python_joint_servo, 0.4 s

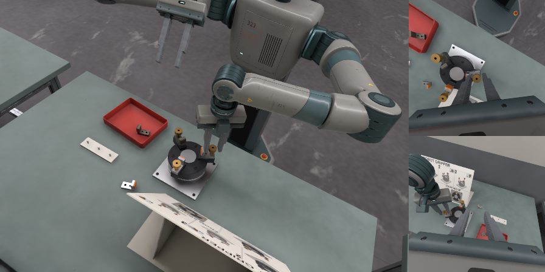R joints 101 39 -59 133 -103 101 73, 555 -129 355, 69 20 -69, 27 -96 -1, 44. L joints 102 25 -93 100 101 -90 114, 587 71 147, 0 0 -100, -63 78 0, 33. Torso joints 653. Base. Camera 1063 237 805, -58 -25 -77, -52 84 12
right.servo_j([1.770, 0.683, -1.034, 2.316, -1.803, 1.766, 1.279])
right.gripper.move(0.044)
left.servo_j([1.783, 0.430, -1.627, 1.747, 1.763, -1.570, 1.988])
left.gripper.move(0.033)
torso.move(0.653)
base.move(0.000, 0.000, 0.000)

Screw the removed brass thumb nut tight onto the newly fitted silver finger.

right.servo_j([1.769, 0.683, -1.035, 2.317, -1.805, 1.766, 1.280])
left.servo_j([1.813, 0.428, -1.669, 1.742, 1.788, -1.536, 2.594])
